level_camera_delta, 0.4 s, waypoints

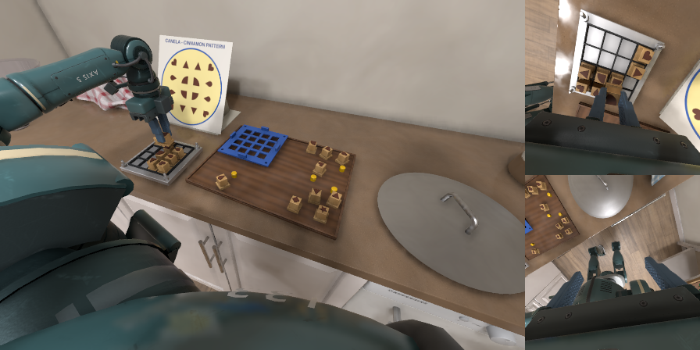R 288 -19 70, 0 100 0, 80 0 -60, 110. L -282 333 505, 0 100 -1, 27 1 96, 22. Base. Head 37 44. Camera 1342, 0 70 72, 100 0 0

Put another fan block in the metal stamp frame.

R500500500 L462506521500510500491
